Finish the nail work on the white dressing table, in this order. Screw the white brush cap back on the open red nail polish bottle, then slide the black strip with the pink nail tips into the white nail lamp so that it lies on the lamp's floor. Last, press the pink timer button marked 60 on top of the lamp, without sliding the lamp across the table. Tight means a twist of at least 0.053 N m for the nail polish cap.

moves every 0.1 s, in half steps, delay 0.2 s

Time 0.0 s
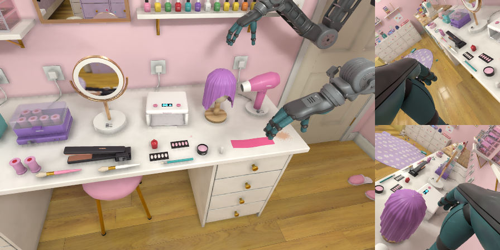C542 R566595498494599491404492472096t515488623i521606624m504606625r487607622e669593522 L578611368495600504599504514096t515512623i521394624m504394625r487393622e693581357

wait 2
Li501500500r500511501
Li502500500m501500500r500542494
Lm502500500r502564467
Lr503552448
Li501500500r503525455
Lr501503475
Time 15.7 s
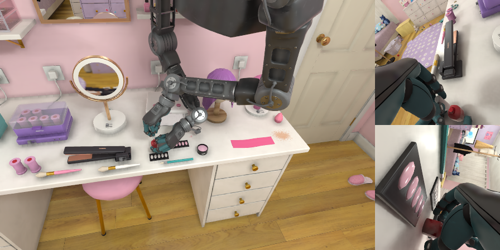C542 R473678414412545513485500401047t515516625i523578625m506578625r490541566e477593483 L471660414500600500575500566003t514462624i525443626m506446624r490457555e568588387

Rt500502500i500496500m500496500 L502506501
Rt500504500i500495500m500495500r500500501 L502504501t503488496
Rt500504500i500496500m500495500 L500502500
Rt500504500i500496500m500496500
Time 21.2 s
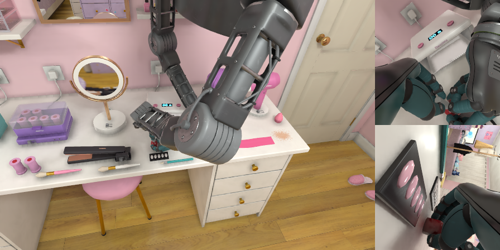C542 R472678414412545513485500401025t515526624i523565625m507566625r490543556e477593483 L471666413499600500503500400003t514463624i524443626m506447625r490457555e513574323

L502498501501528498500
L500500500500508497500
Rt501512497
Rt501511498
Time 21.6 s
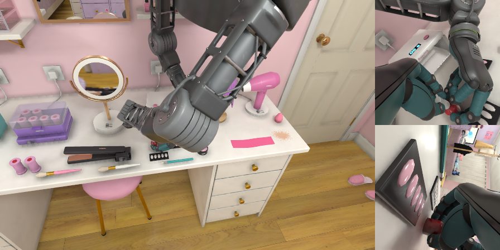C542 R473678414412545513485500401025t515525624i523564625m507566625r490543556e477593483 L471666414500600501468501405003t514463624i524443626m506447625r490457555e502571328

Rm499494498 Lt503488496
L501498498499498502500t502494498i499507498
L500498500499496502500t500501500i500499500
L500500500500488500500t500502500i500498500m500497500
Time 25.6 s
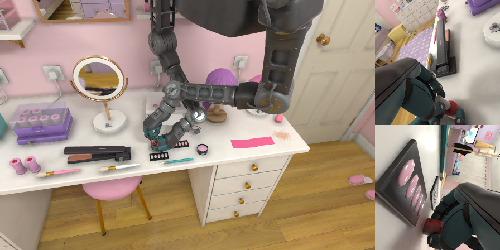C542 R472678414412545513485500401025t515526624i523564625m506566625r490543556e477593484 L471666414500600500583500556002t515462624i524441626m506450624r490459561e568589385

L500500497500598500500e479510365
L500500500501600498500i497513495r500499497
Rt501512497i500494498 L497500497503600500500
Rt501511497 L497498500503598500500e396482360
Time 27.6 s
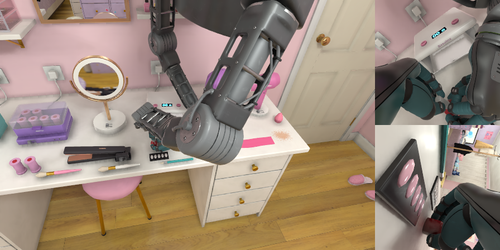C542 R472678414412545513485500401025t516525624i523564625m506566625r490543556e477593483 L471666414500600500513500401001t515462624i523441626m506450624r490457556e514574323

L499498502498536499500
L499498502501538498500
Rt499512497i500493498m500494498 L499498502501538498500
Rt499514497m500493498 L499498502500532500500
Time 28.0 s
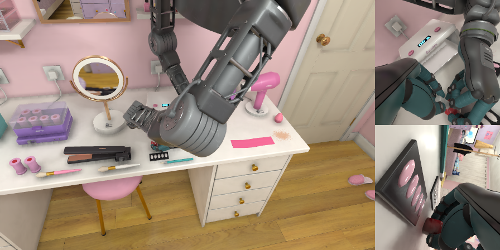C542 R472678414412545513485500401025t516525624i523565625m506566625r490543556e477593483 L471666414500600500486500401001t516462624i523440626m506451624r490457556e506571326

Rt499516496i499492497m500492497 Lt500483494i498516494m500497501
L500498500500504500500
Rm500493497
hold
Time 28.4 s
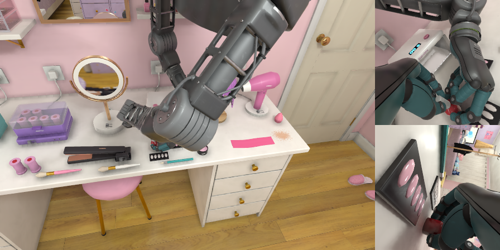C542 R473678414412545513485500401024t516525624i524564625m506565625r490543556e477593483 L470666414500600500468500405001t516462624i523440626m506451624r490457556e502571329

L500500500500504500500
L500500500500510500500
L500500500500514500500
L500498500500514500500
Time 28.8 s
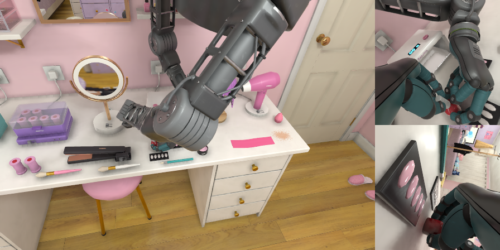C542 R473678414412545513485500401024t516525624i523564625m506565625r490543556e477593483 L470666414500600500466501406001t516462624i524440626m506450624r490457556e502571329

L500498500500512500500
Lt499484494
hold
hold
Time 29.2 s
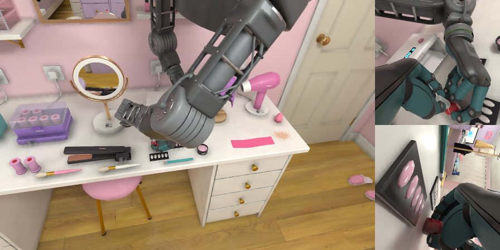C542 R473678414412545513485500401024t516525624i523564625m506565625r490543556e477593483 L470666414500600501458501409001t516462624i524440626m506450624r490457556e501571331

L500500503500486500500e501496490
L500498503500470500500t499488496i498513496
L502498501500464500500t500496499i499504499m500499500
L500496503500466500500t501501500i500499500
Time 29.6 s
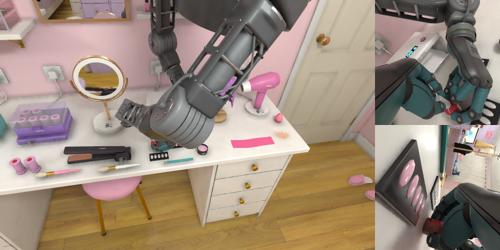C542 R472678414412545513485500401024t516525624i523564625m506565625r490543556e477593483 L470666415500600501465501406001t516462624i524440626m506450624r490457556e501571330

L500492503500478500500t501503500i500496500m500497500
L500484503t501499500i500499500m500499500
L500470497t500500499i500498500m500498500
L501456493t500504499i500495499m500492500r500501501
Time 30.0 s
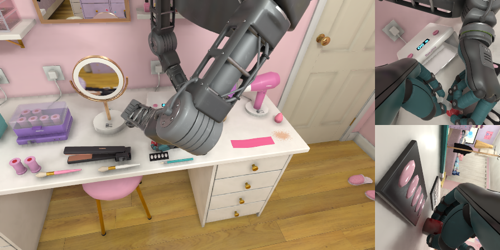C542 R473678414412545513485500401024t515525624i523564625m506565624r490543556e477593484 L470665415500600500484501401007t516465625i524438626m506448624r490457556e504571326

Rt499514497i499494499m500494498 L507440482500498497500t500512499i500490499m500484500r500502505
Rt500511498i500496499m500495498 L515436468499494492500t499505500i500499500m500491501r500501505e508462451
R498498499 L524456447500490484500t499510500i500494500m500487501r500501505e522466447
R494496498 L533482431501486480500i500497500r500501505e539478449
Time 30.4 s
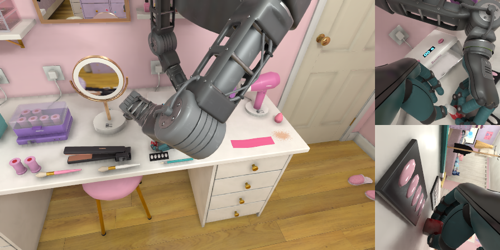C542 R472678414412545513485500401024t514525624i523564625m506566625r490543556e477593484 L471654412502600500485501401022t516471624i524431625m506437624r490458559e504567321

R486496498i499495499 L538500425501484477500t500508500i500493500m500491500r500501504e549484452
R479496497 L540506423500482476500i500496500r500501503e551486457
R474500496 L540506423501482477500t500505500i500495500m501495500e551486459
R478502495 L538508425500482479500t500505500i500495500m501495500
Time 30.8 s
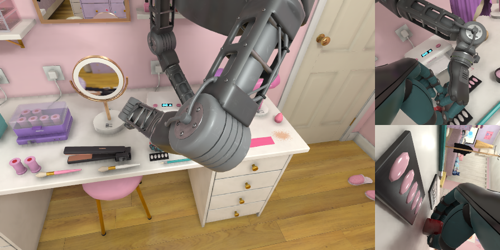C542 R471678413412545513485500401025t514525624i524564625m506566625r490543556e476593484 L479651397516599502496502400037t515479624i524427625m506427625r490459565e511561310

R485502495 L533508431500484479500t500505500r500500501
R493504499t501508498i499496499m500496499 L531506440500488482500t500504500i500497500m500497500
Rt500503500i500499500m500499500 L525506450500490484500i500498500
Rt500499500i500501500m500501500 L520504462499492489500i500498500m500498500
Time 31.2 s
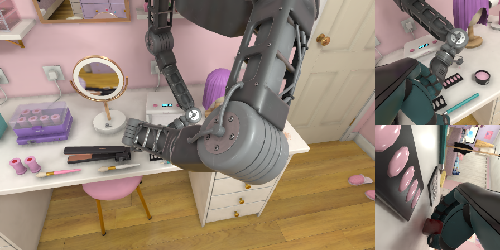C542 R466678413412545513485500401025t514525624i524564625m506566625r490543556e473593484 L488652382531595505510502400048t515484624i524422626m507422625r490460566e522558302

R503500500t500497500i500503500m500503500 L512502476499494492500
R503498500t500500499i500501500m500500499 L507502485
R506486500500504503500t500499500i500502500m500502500
R508472497500508506500t500495500i500508500m500506500r500499501
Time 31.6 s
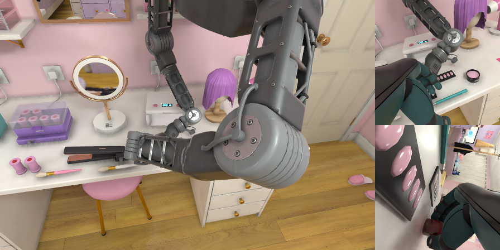C542 R467678413412545513485500401029t514523624i524566625m506568625r490543556e473593484 L492652375538592507515501401051t515486624i524420625m507420625r490460566e528557299

R507448492500516506500t500485500i500518500m500516500r500498505
R498428487499522507500t501487500m500514500r500497506
R476422479495528503500m500510500r500498507
R455424472490532497500r500499505
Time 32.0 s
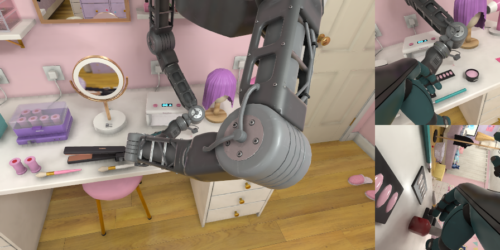C542 R468670412412542521477499403049t514515624i524578626m506578625r490542558e475593485 L492653374538592507515501401051t515486624i524420625m507419625r490460566e528557299

R442430469486530488500r500500504e476496498
R441436468485526484500
R444444467484522481500 L500500500
R452452470483518480500
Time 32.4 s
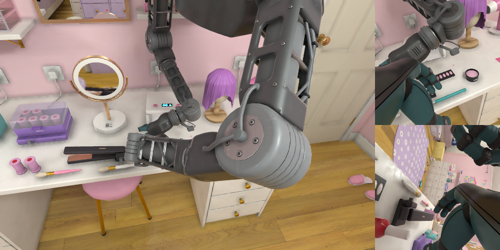C542 R458654406420549536456494410060t515509624i524584625m506584625r490540565e472593485 L492652374538592507515501401051t515486624i524420625m507419625r490460566e528557299

R464464477486512485500
R476478488491506492500
R490490494
hold
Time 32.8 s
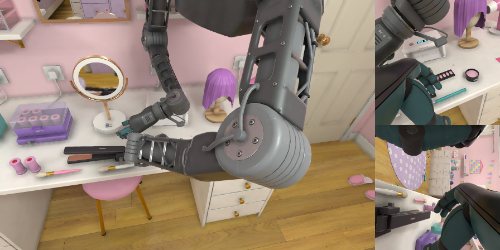C542 R449645401432562538445491417060t515509624i524584625m506584625r490540566e468592486 L492653374538592507515501401051t515486624i524420625m507419625r490460566e528557299

R500500500500500500500
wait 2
Lt500503501i499496501m499505498
Lt500511501i497488501m498518489
Lt500519501i494480500m499531471
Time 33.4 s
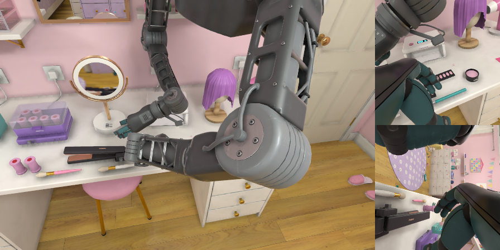C542 R449645400433563538444490418060t515509624i524584625m506584625r490540566e468592486 L492653374538592507515501401051t515486624i524420625m507419625r490460566e528557299

Lt500522498i494480497m500531458
Li494487497m502517464
Lm501506479
Lt500503499m500501491
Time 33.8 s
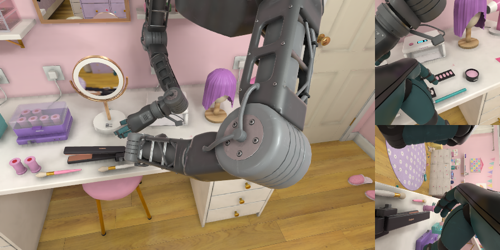C542 R449645400433563538444490417060t515509624i524584625m506584625r490540566e468592486 L492653374538592507515501401065t515505625i519399626m505451597r490460566e528557299

hold
hold
hold
R493488496498504496500 L499502507t500499500i500501500
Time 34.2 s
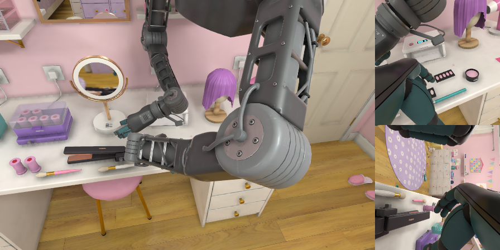C542 R449645400432563538444490417060t515509624i524584625m506584625r490540566e468592486 L492653374538592507515501401072t515512623i515394624m506456575r490460566e528557299

R481474494497508492500 L498506514501498498500t500496501i500504501
R462452491496514486500 L496512529t500492502m500500499r500500499
R448434490493520481500e477496496 L496518544500498497500t500492501i500507501r501500500
R440420493488522477500 L495524561500498497500t500493502i500508502r500500499e464524530
